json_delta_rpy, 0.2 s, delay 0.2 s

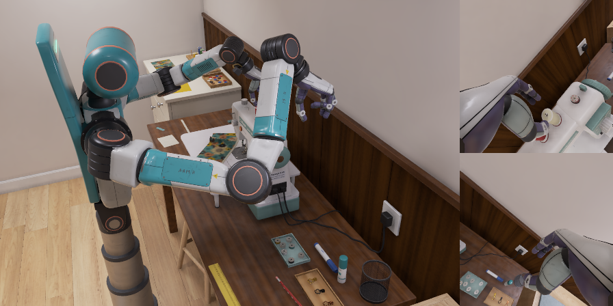R 566 -220 542, 0 0 -100, 100 0 0, 44, tips 15 18 122, 23 77 123, 6 77 123, -9 31 78, -19 32 70. L 587 183 413, 0 0 -100, -97 26 0, 44, tips 15 -18 122, 23 -77 123, 7 -77 123, -8 -31 78, -18 -32 70. Camera 34 -1176 1057, 25 83 -50, 95 -32 -6

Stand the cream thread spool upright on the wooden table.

{"left": {"position": {"x": -0.4, "y": 0.5, "z": -16.6}, "grip": 0.42, "thumb": {"thumb_x": 0.1, "thumb_y": 1.5, "thumb_z": 0.4}}}
